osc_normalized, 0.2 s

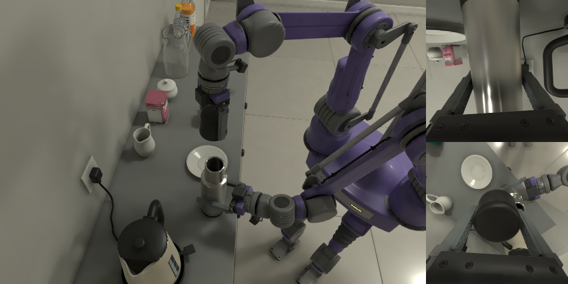R 411 -287 339, -1 0 -100, 10 99 0, 72. L 456 -252 104, 41 -87 -26, 91 42 0, 73. Camera 755 127 936, -40 -48 -78, -78 62 2

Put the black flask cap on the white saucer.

[-0.074, -0.125, -0.053, 0.000, 0.000, 0.000, -0.56, 0.000, 0.000, 0.000, 0.000, 0.000, 0.000, -0.59]
